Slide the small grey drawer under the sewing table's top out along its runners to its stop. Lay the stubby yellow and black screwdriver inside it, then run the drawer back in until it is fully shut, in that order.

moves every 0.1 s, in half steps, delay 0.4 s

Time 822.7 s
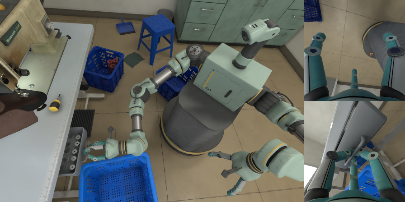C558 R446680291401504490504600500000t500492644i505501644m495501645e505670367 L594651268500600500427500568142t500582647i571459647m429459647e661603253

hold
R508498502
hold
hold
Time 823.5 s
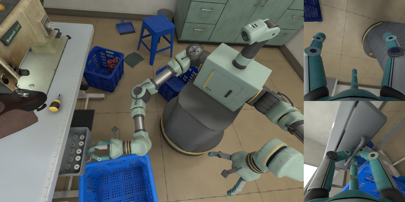C558 R450680291401504490504600500000t500492644i505501644m495501645e506672367 L594651268500600500427500568142t500582647i571459647m429459647e661603253

R518496503
R518498503
R514498502
R510498502
hold
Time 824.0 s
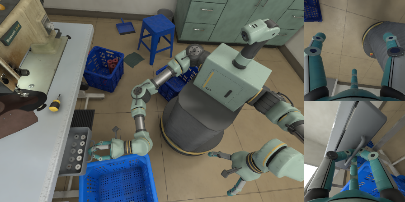C558 R452680291401504490504600500000t500492644i505501644m495501645e507673367 L594651268500600500427500568142t500582647i571459647m429459647e661603253

hold
hold
R506498501
R512498503
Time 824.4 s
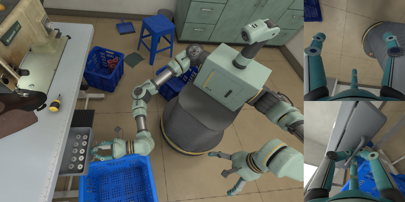C558 R454680291401504490504600500000t500492644i505501644m495501645e507674367 L594651268500600500427500568142t500582647i571459647m429459647e661603253

R518498503
R520498503
R520498503
R516498502
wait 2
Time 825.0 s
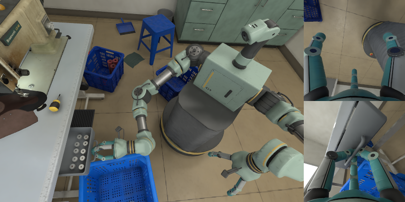C558 R455680291401504490504600500000t500492644i505501644m495501645e508675368 L594651268500600500427500568142t500582647i571459647m429459647e661603253

hold
R506498501
R510498502
R516498504
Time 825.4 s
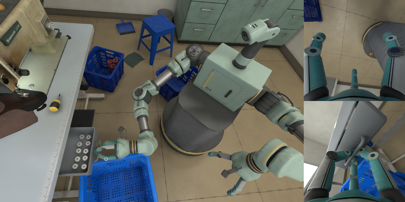C558 R458680291401504490504600500000t500492644i505501644m495501645e508676367 L594651268500600500427500568142t500582647i571459647m429459647e661603253

R520498503
R518498503
R516498504
R510498502
hold
